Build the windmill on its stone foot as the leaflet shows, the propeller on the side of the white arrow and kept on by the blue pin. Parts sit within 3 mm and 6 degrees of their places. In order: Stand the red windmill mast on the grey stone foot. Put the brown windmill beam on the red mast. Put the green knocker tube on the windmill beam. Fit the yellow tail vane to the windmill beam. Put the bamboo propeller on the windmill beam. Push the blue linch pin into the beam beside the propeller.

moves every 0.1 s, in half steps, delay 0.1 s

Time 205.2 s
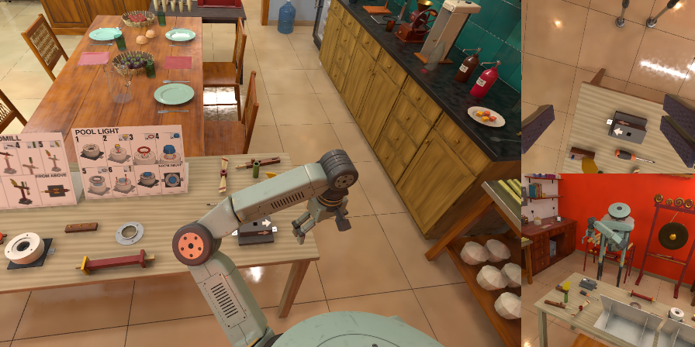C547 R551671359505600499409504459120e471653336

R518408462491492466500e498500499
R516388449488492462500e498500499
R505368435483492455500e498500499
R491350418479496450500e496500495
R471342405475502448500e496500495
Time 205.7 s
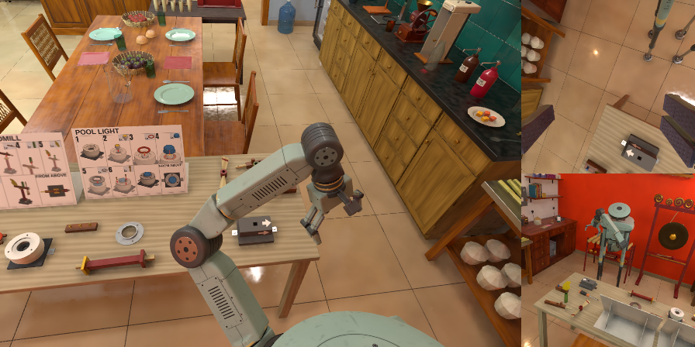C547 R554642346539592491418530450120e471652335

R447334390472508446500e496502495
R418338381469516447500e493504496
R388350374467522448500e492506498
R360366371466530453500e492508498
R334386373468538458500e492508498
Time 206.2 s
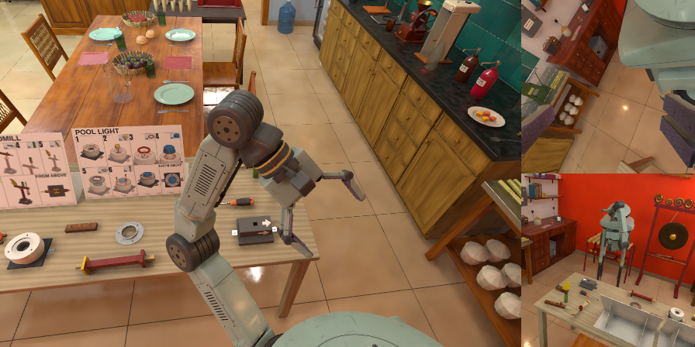C547 R529596312574554460433553448120e469652333

R316412381474542464500e494508499
R308442397478544468500e493510501
R305468414482546474500e495512502
R318490432486544479500e495510504
R333506447491542484500e497508505
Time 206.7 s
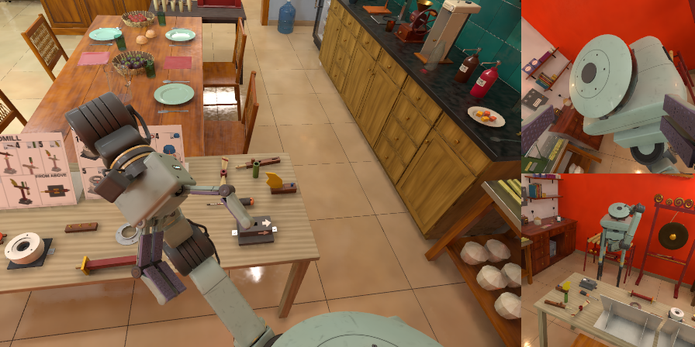C547 R484582288565527429432563461120e466653332

R359516463495538488500e499508506
R383520476498532492500e498506504
R419518486500522496500e499504502
R449512493499514497500
R480504499
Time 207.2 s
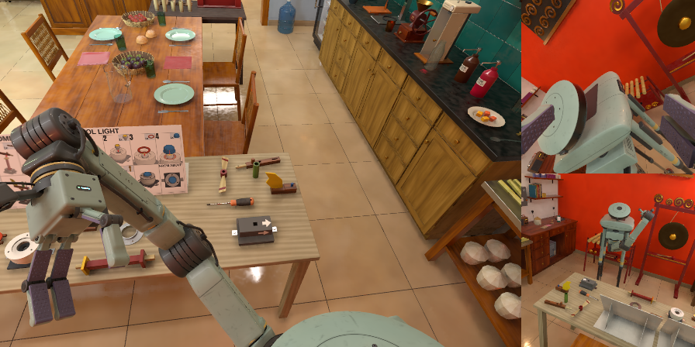C547 R453586280547520414430568477120e465655332

R496502500500504500500
hold
hold
hold
R496502500
R482512491504504500500
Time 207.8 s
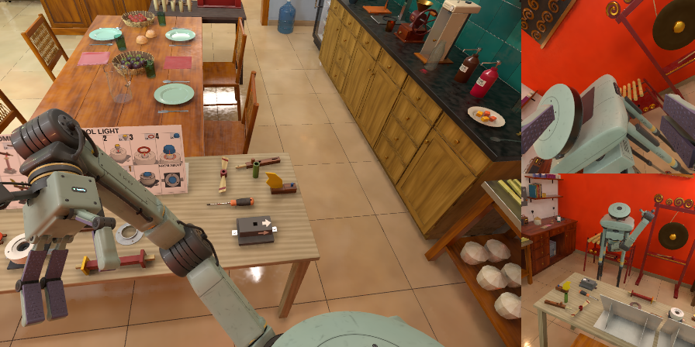C547 R452587280545519413430568478120e465655332

R459526478507510499500
R437542469511516501500e498502499
R413562463516520504500e500504500
R394584461522526505500e497504501
R380606465527528505500e495510502
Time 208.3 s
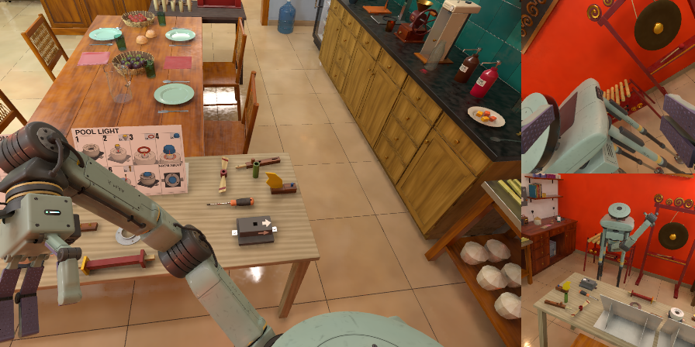C547 R436598273534529410427568494120e464656331

R368634475533530506500e494512503
R363656488539528507500e495512502
R364678509548528508500e495512502
R372694531554524509500e496514503
R385706559560518507500e496514503
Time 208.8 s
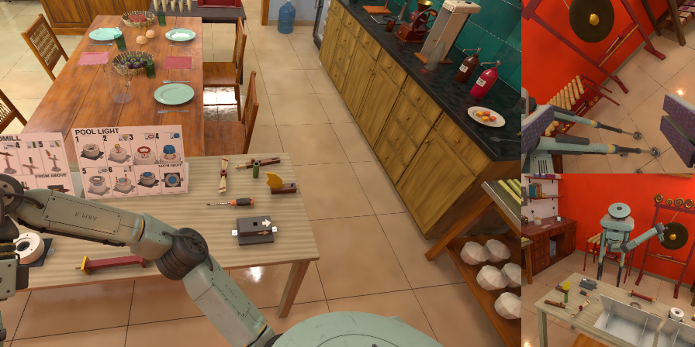C547 R404633269513556418427561530120e462659331

R403710584562514506500e496516507
R425704603563508502500e498516508
R449692618562502499500e497518510
R468674628561496496500e498516508
R486656633560492494500e501512507
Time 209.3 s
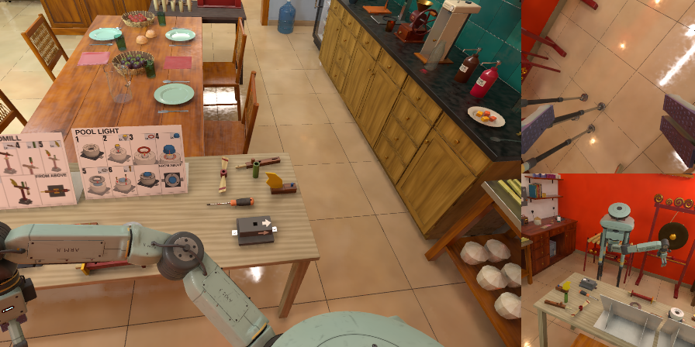C547 R380691295506593463429530564120e460665333

R501632630556490489500e502510505
R511606619548488487500e500510504
R515584608541488488500e502508505
R517564591533490488500
R516544568525492491500
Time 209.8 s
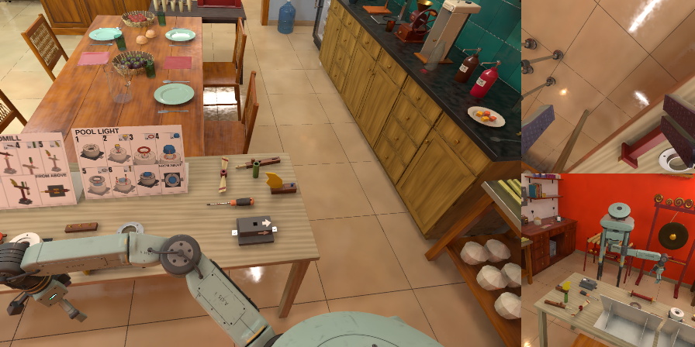C547 R381720324517598503425511565120e460668334

R512528545517494493500
R506514523509496496500
hold
hold
hold
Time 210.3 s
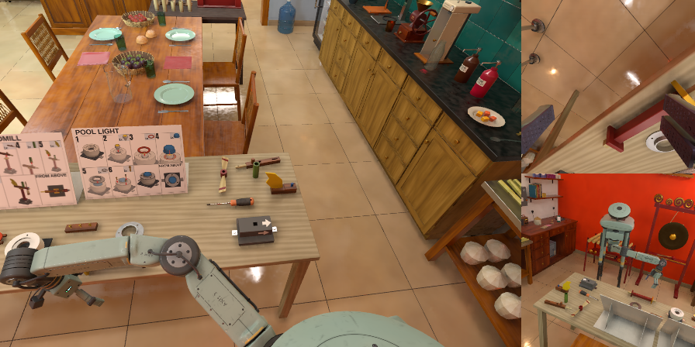C547 R384727334522596517422507563120e460670335

B500501499
B501506494
B501514488
R499502502 B502522481
B503529475
B504533471
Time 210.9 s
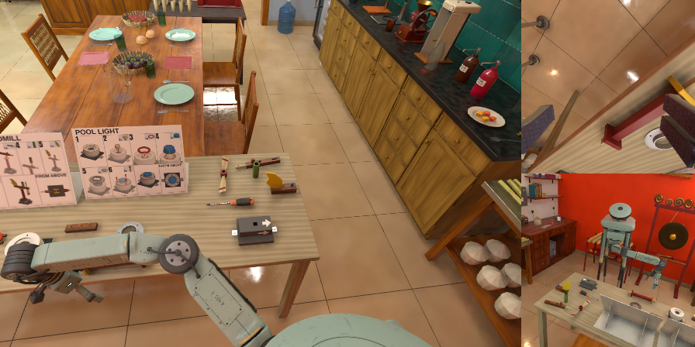C547 R383727338522596516425507565120e459669336

B504536468
B504538466
B504539465
B504538466
B504535469
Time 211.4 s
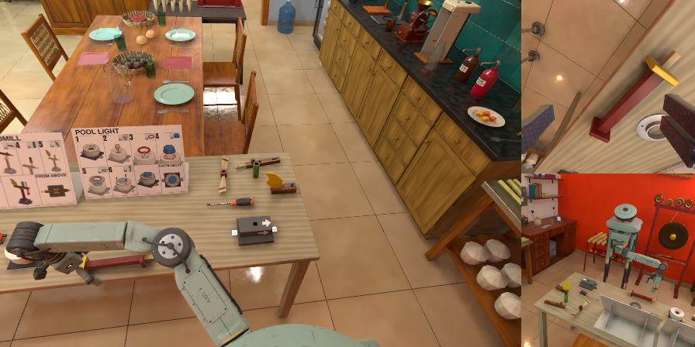C547 R378727354525596513434507575120e453669341

B504531472
B503524478
B502517484
B501511491
hold
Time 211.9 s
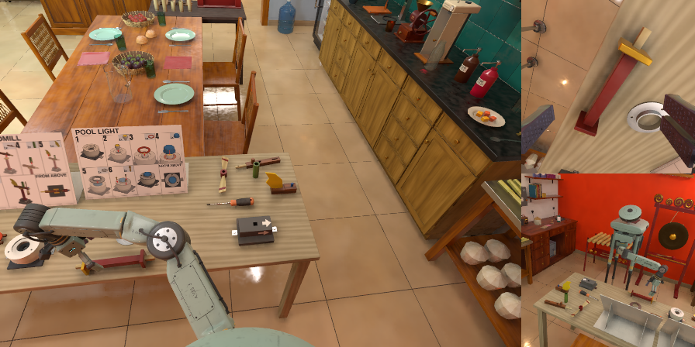C547 R377727363526596511440507580120e451670345

hold
hold
hold
hold
hold
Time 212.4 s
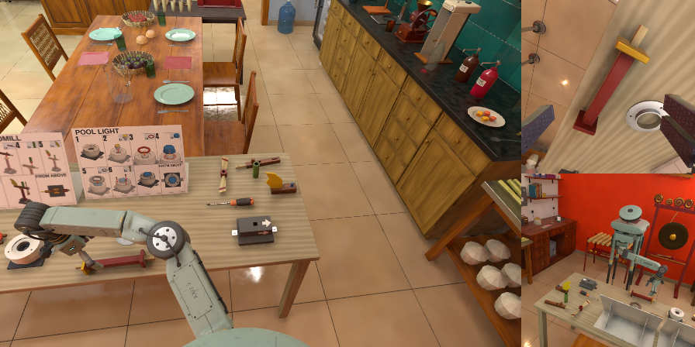C547 R376727364526596511441507580120e450669345

hold
R502506501503512499460
R505510503505524496460
R507514504507530495460
R506516501508534493460
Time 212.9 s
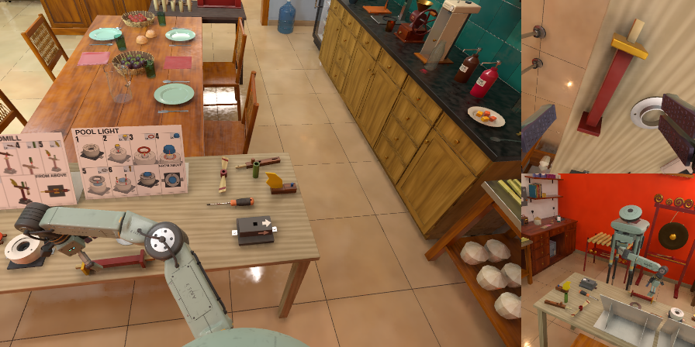C547 R377728364529595510450506587114e449670344

R506516501510536494460
R505516503509534496460
R504520502506530497500
R504522502505522496500
R504516500504512497500
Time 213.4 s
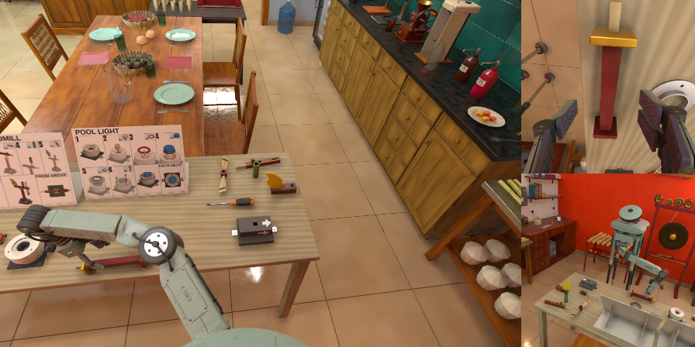C547 R378733365536593507479501598071e445673343

hold
hold
hold
R497524501500500500477
R497546501
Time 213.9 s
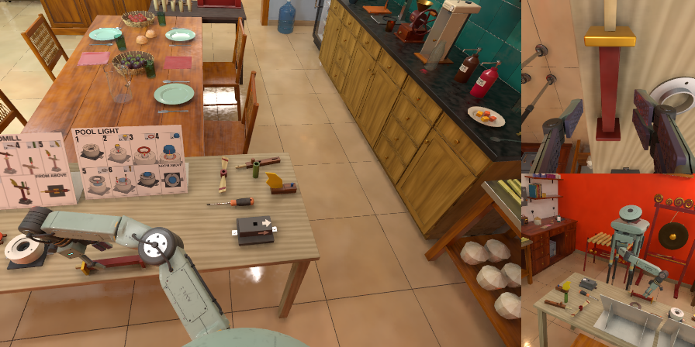C547 R379736365537593507482499598061e445675343

R498560499
R500554500
R500534500
hold
hold
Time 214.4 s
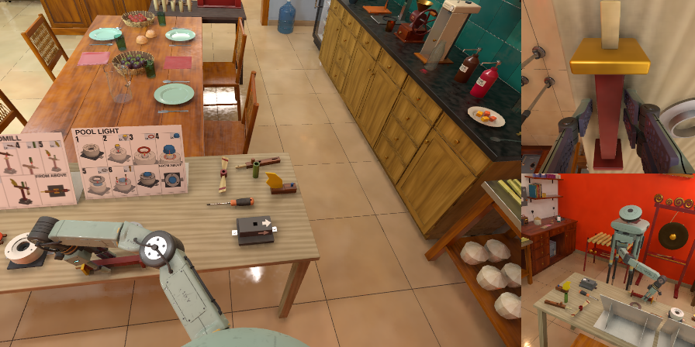C547 R379747365537593507482500598040e444680344

R500500500
R500500500497500501461
hold
R500500500500500500500
hold
hold
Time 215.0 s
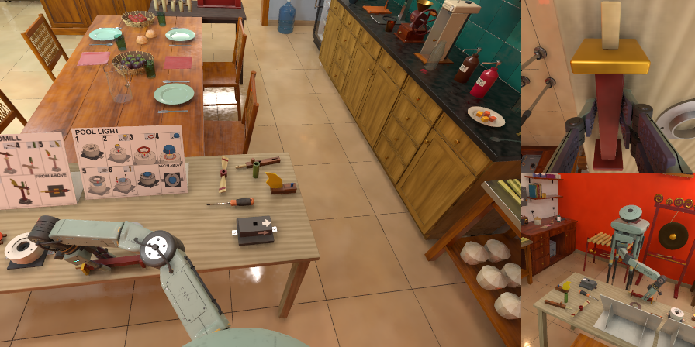C547 R378747365537593507482500598024e444681344

hold
hold
hold
R500496500
R500474500
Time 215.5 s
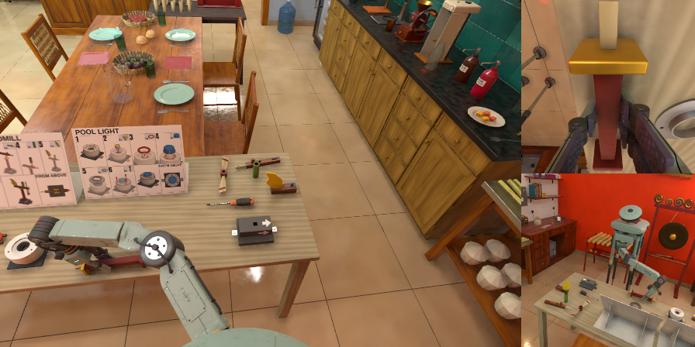C547 R378747365537593506482500598024e444681344

R499448502
R499434502
R500438500
R502462501
R500486500
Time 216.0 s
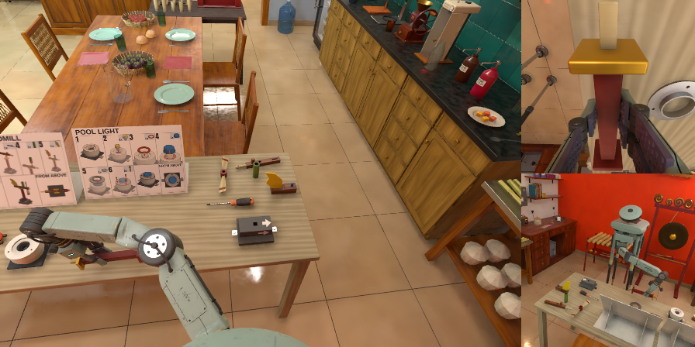C547 R378735365536593507482500598023e445675343

hold
R500500500
hold
hold
R512476507497500505500
R529450513496500512500
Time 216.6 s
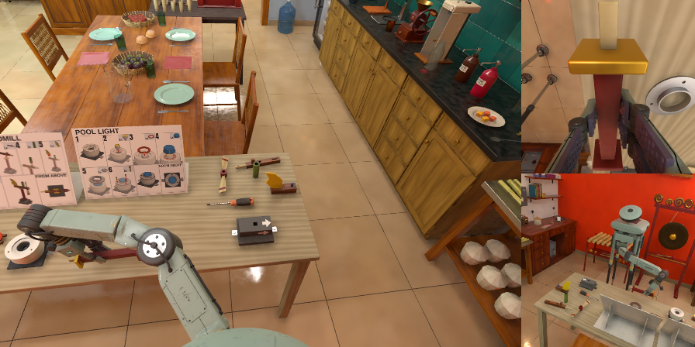C547 R379733365536593506482500598023e446673343

R557432526493498517500
R579430531490498522500
R593434534489498526500
R598438532488500527500
R599442535488500527500
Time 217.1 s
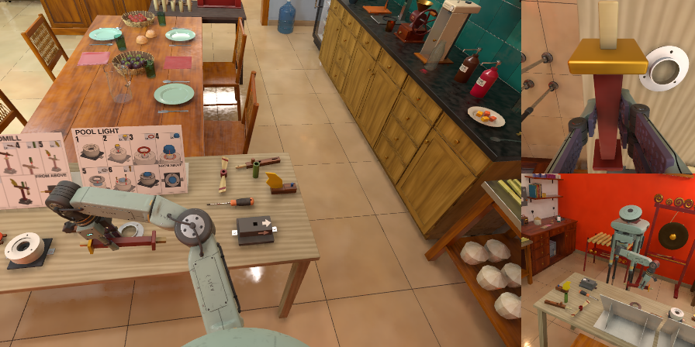C547 R394718371520598502480502598023e471663352

R600446538487500529500
R598452537488500530500
R599456535488502530500
R602462534488502530500
R609468533490502531500
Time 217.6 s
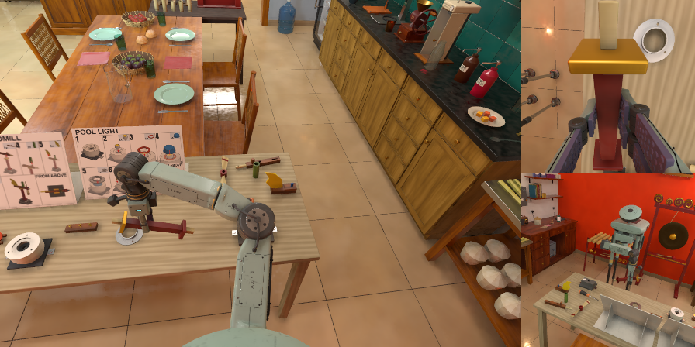C547 R423703381489599491479507598023e516662355

R609470533492502532500
R609470533491504534500
R606472534490504536500
R606478536491504534500
R610482541493504535500
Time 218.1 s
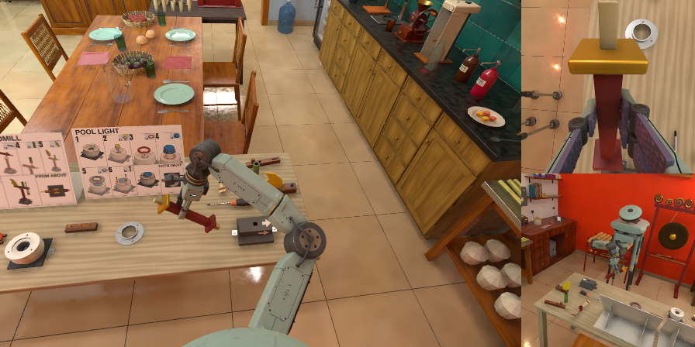C547 R452695390458589485480507598023e546675346

R611488543494504537500
R612494537494504537500
R610500532494506537500e555564461
R611502530495506538500e545564463
R611504530497506539500e533560468
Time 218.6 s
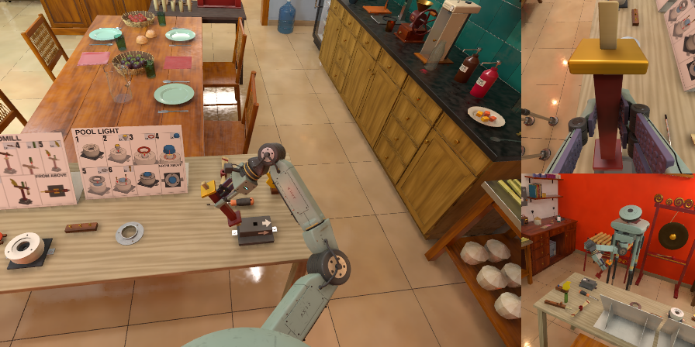C547 R479693399432571483482506598023e559690338

R597508527497504535500
R581510523499504531500
R561514517500502525500
R550514513500502521500
R536516510499502515500
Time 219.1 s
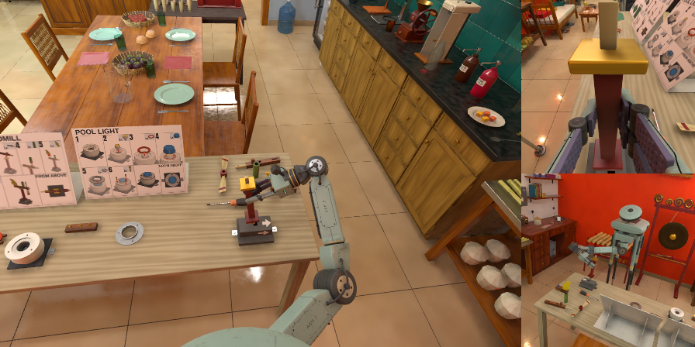C547 R503695406413546485484502599023e565703332

R524518506499502511500
R512510502501500507500
R504504500
hold
hold
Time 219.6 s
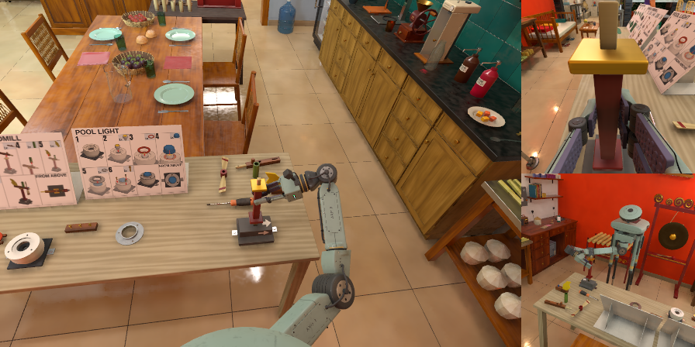C547 R509698407408538486485500599023e565708331

R501500503
R503502504
R501508503
R500512500
R500514500
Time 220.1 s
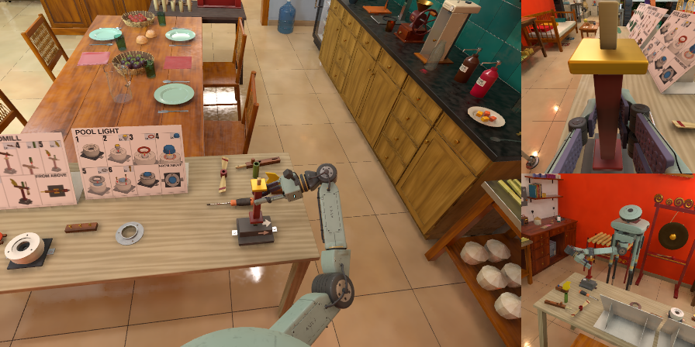C547 R509699407409538486485500599023e565709332

R502514501
R502510501
hold
hold
hold
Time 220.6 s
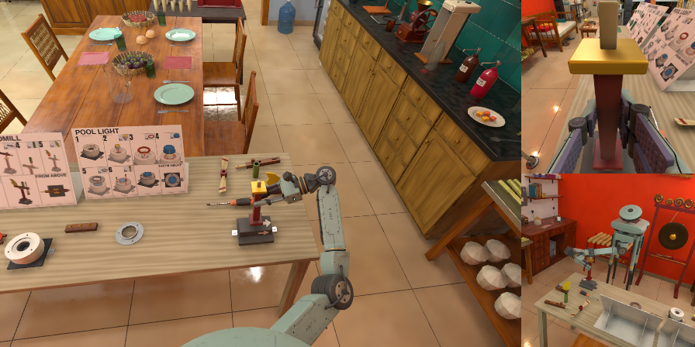C547 R509702407408537486485501599023e564710331

R502512501
R502526501
R502532501
R500528500
R500516500
